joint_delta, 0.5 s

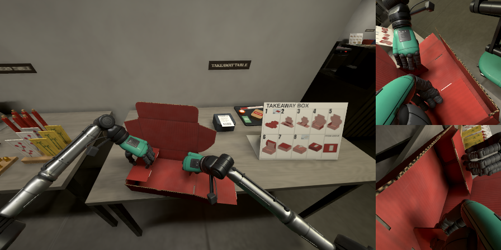R joints 16 31 -39 112 28 -52 -39, 465 -62 829, 50 -14 -85, 28 96 1, 0, tips 15 43 123, 20 55 126, 1 51 124, -13 48 122, -27 48 109. L joints 42 36 -36 87 80 -91 -72, 465 161 884, 2 6 -100, 22 97 7, 39, tips 16 -22 123, 21 -75 125, 4 -76 125, -12 -78 121, -28 -80 109. Torso joints 301. Base. Head -5 35. Camera 116 -7 1368, 77 -7 -63, -9 -100 1

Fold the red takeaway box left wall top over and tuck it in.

R502496496485502503496500t505537478i499475488m503490494r501495498l500500500 L488494510469518512466511t499509502i500498500m500500500r500500500l500500500 B500500500
